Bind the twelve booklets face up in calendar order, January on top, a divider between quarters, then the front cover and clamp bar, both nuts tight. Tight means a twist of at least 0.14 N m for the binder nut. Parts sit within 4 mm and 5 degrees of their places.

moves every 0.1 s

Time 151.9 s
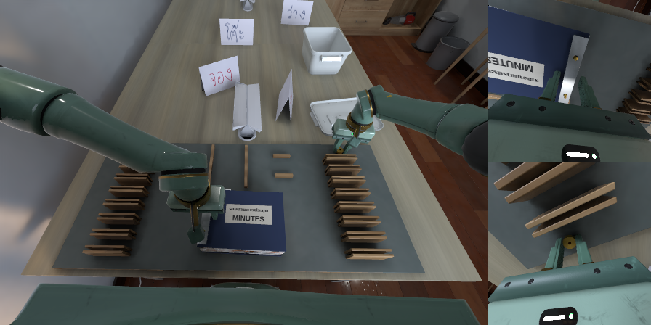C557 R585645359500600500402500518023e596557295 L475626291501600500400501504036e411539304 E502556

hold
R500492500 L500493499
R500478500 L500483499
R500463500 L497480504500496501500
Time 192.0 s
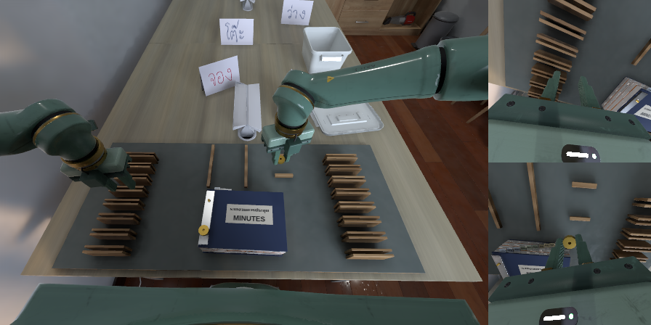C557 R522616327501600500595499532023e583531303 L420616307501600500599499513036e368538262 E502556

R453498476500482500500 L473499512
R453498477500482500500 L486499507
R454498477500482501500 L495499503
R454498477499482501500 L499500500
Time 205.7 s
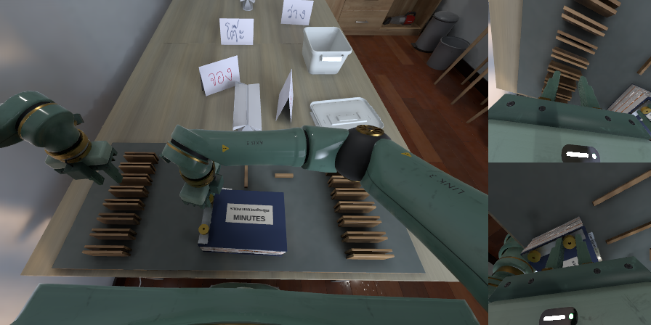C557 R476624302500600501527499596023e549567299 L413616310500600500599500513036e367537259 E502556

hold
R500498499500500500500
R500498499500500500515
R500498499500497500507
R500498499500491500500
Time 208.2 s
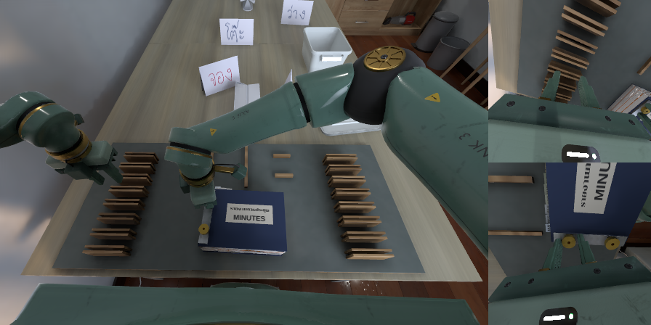C557 R476624302500600500533500406030e542539305 L413616310500600500599500513036e367537259 E502556

R501499500500447499500
R500499500500446499500
R500500499500447500500
R500500499500447500500
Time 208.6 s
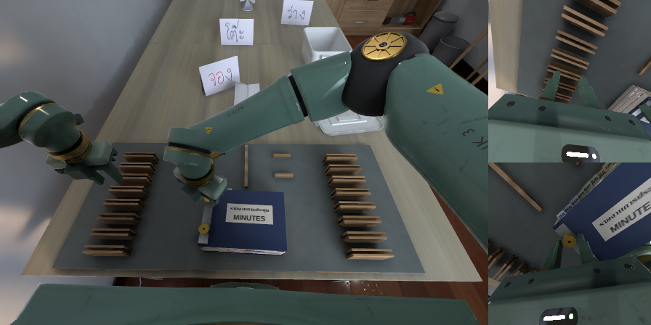C557 R476624302500600500590500457030e540535304 L413616310500600500599500513036e367537259 E502556

R501500500500446500500
R500499500500446500500e497495499
R500499500500447500500
R500500499500447499500
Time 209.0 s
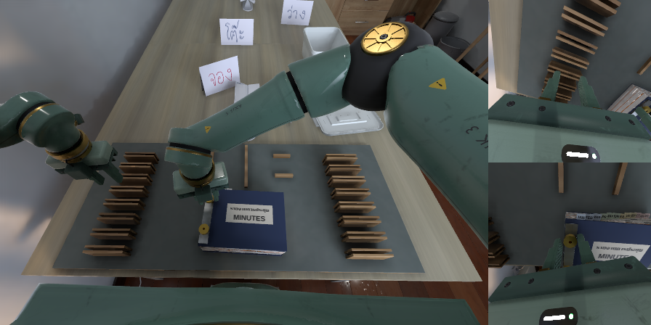C557 R476624302500600500594500535030e539532304 L413616310500600500599500513036e367537259 E502556

R500500499500446499500
R500499500500450500500
R501499500500469500500
R501500499500489500500
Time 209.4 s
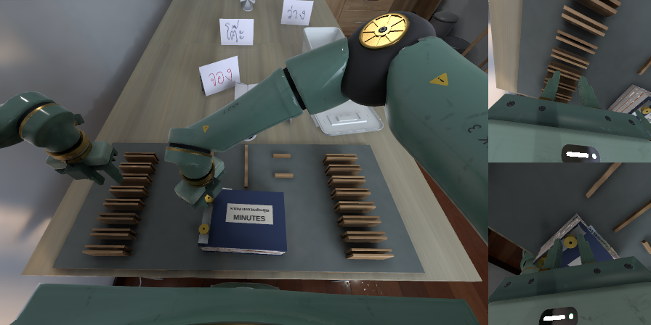C557 R476624302500600500553500585030e538530303 L413616310500600500599500513036e367537259 E502556

R500500499500498500500
hold
R500499500
R500499500500501500488
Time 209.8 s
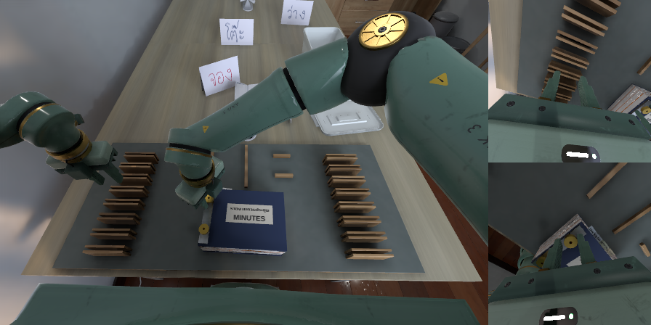C557 R476624302500600500551500586029e538530303 L413616310500600500599500513036e367537259 E502556

R500499500500503500500
R500500500500509500500
R500500500500526500500
R500500500500544500500
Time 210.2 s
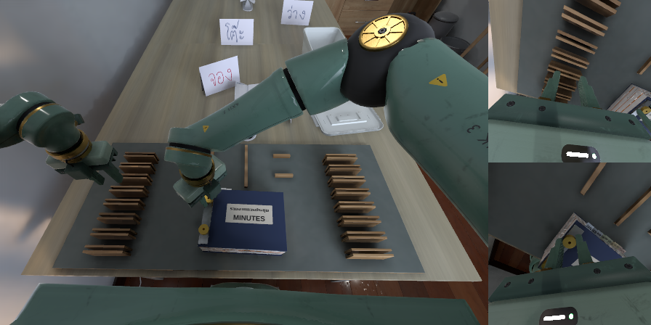C557 R476624302500600500572500569024e538531303 L413616310500600500599500513036e367537259 E502556

R500500500500552500500
R500500500500553501500e506509502
R500500500500554501500
R500500500500554500500
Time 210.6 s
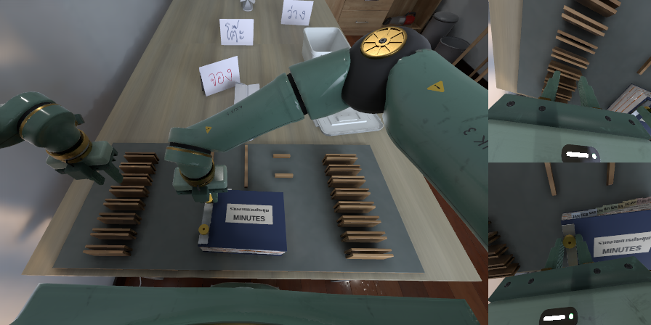C557 R476624302500600500600500497024e540534304 L413616310500600500599500513036e367537259 E502556

R500500500500553500500
R500499501500553501500
R500499501500554501500
R500499501500554500500
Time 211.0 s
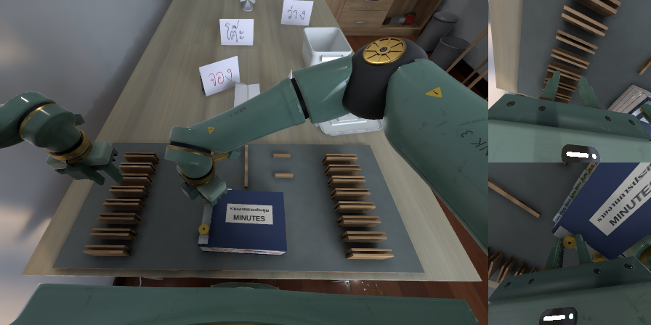C557 R476625302500600499568499426024e541537305 L413616310500600500599500513036e367537259 E502556

R500499500501554500500
R500499500501553500500
R500499500500553500500
R500499500500554501500e507513501
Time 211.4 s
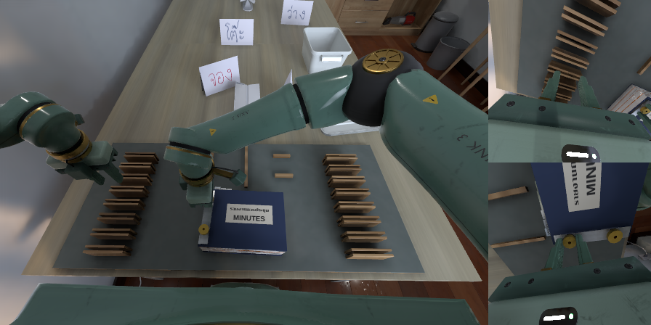C557 R476625302500600500495500400024e543540305 L413616310500600500599500513036e367537259 E502556

R500499500500554501500
R500499500500554500500
R500499500500554500500
R500499500500554501500
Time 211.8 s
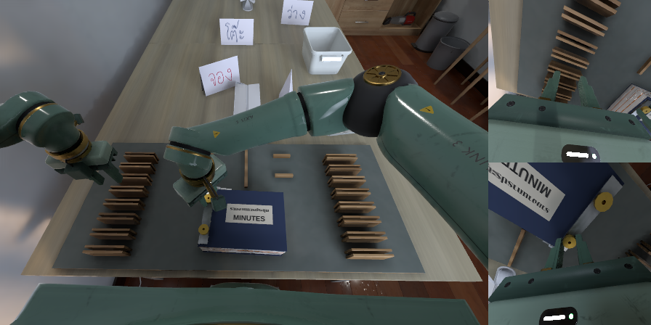C557 R476624302500600500425500434024e545545305 L413616310500600500599500513036e367537259 E502556

R500499500500553501500
R500499500500553500500
R500499500500554500500
R500499500500554501500
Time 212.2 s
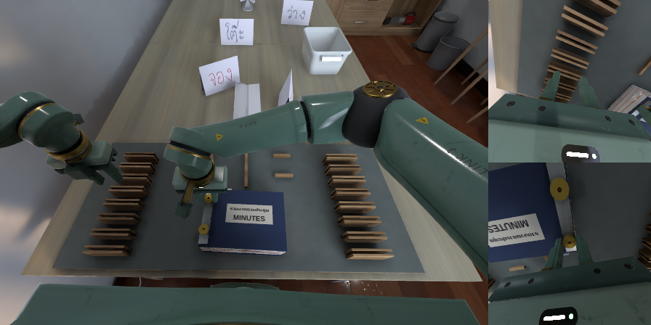C557 R476624302500600500400500508024e546551304 L413616310500600500599500513036e367537259 E502556

R500499500500553501500
R500499500500553500500
R500499500500554500500
R500499500500554501500e503519495
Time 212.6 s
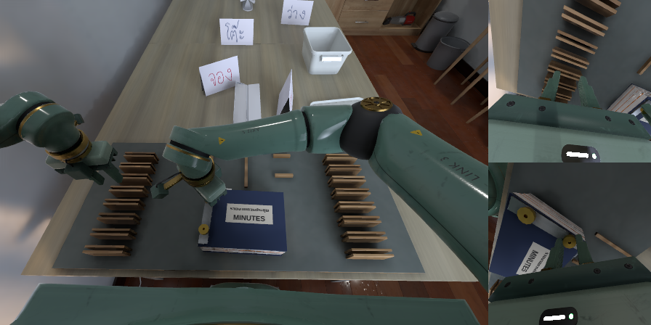C557 R477624302501600500436500577024e548557303 L413616310500600500599500513036e367537259 E502556

R500499500500553501500
R500499500500553501500
R500499500500553501500
R500499500500550501500
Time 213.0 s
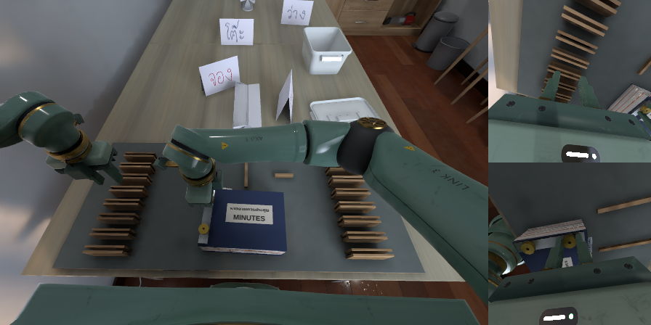C557 R477624302500600500509500600024e549564300 L413616310500600500599500513036e367537259 E502556

R500499500500531500500
R500499500500512500500
hold
hold
